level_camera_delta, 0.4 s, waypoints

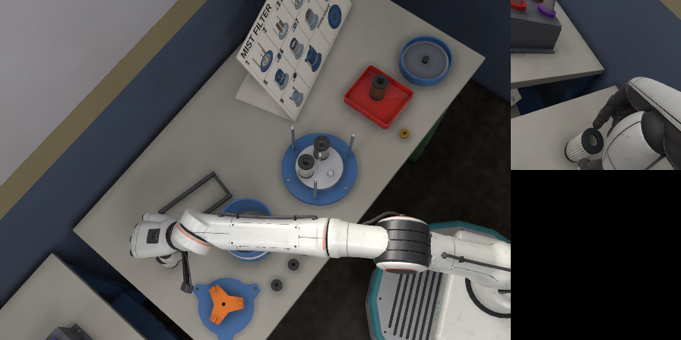R -358 1366 232, 0 100 0, -99 0 12, 35, tips 21 27 177, 22 105 178, 9 61 105, -14 57 94, -30 56 84. Camera 2308, -9 95 31, 100 9 0

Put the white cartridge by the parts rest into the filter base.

R500500500500500500492t500506500i499496500m500500500r500500500l499500500
